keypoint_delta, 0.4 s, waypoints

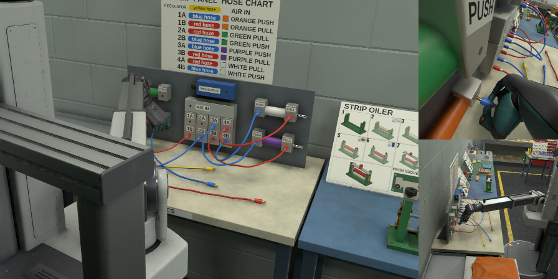R -183 639 1655, -10 89 45, 89 28 -35, 0, tips 18 36 104, 19 58 103, 7 32 70, -8 29 64, -17 31 56. Base. Camera 719, 2 38 93, 100 -4 0

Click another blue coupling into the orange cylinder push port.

R499500497496499501504501498t505526481i506476479m500500500r499499498l501500500 B500500500
